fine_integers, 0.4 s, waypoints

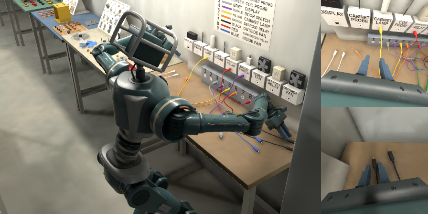R 620 -320 28, 22 -67 -71, -95 -32 1, 22. L 473 391 249, 70 -14 -70, -20 -98 0, 29. Base. Camera -543 -1132 1021, 43 73 -53, 85 -52 -4
61979,-31972,2808,20702,-14832,8506,2185,47283,39147,24942,28173,-2790,11719,2876,0,0,0

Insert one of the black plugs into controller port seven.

62512,-33697,864,20716,-14832,8516,2185,47291,39137,24946,28175,-2791,11718,2876,-15,12,1
